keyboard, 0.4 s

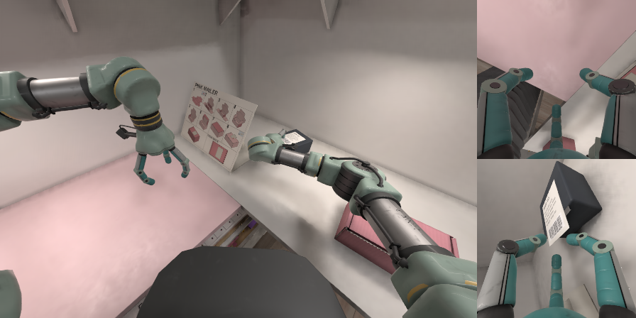R 189 434 605, 50 41 76, -42 88 -21, 37, tips 0 -27 147, 23 14 146, -23 14 147. L -206 339 327, 0 100 -2, -30 1 95, 84, tips 0 49 146, 43 -25 147, -43 -25 146. Base. Camera 519, 0 67 75, 100 0 0

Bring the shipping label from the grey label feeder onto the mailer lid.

R> d17 f2 w8
